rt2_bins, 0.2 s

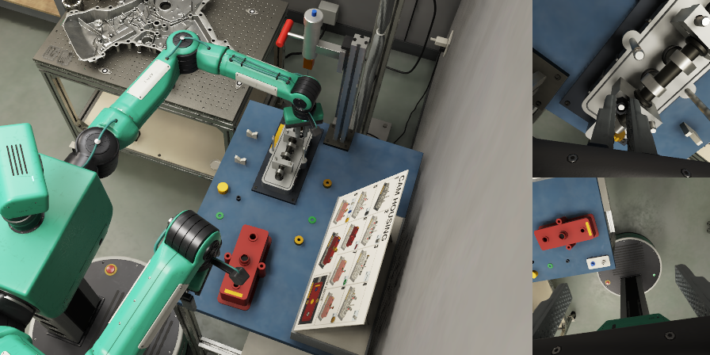R 501 -18 524, 0 0 -100, 0 -100 0, 110. L 512 635 107, 0 0 -100, -87 -50 0, 12. Base. Camera 747 -351 1672, -16 45 -88, 94 34 1

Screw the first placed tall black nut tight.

0 128 128 128 128 128 128 0 128 128 128 128 128 147 255 128 128 128
